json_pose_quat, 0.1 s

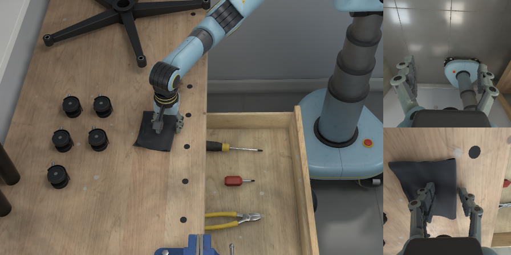R 460 -671 175, -1 -4 -100, 16 99 -4, 46. L 615 241 204, -1 0 -100, 0 -100 0, 104. Camera 1361 -504 1362, -60 -7 -80, -3 100 -6
{"right": {"position": [0.460, -0.671, 0.175], "rotation": [0.006, -0.079, -0.997, 0.021], "gripper": 0.046}, "left": {"position": [0.615, 0.241, 0.204], "rotation": [0.001, 1.000, 0.000, -0.007], "gripper": 0.104}}

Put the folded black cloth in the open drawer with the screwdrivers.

{"right": {"position": [0.460, -0.670, 0.167], "rotation": [0.005, -0.083, -0.996, 0.021]}}
